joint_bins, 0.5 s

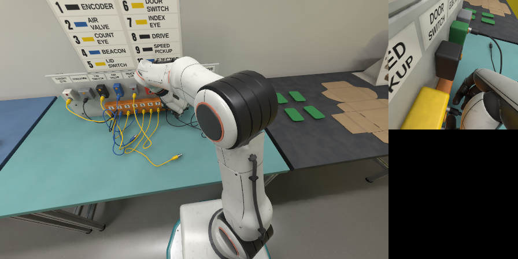R joints -27 16 95 -51 81 119, 637 180 887, 36 26 -89, -8 -95 -31, 12, tips 24 42 155, 25 91 156, 9 62 105, -14 57 93, -30 56 83. Torso joints 346. Base. Head -8 49. Camera 19 147 1410, 65 -9 -75, -14 -99 0

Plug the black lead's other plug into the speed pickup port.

120 105 140 122 148 127 23 128 128 128 128 128 128 128 128 128 128 128 128 129 127 128 128 128 128 128 128 128
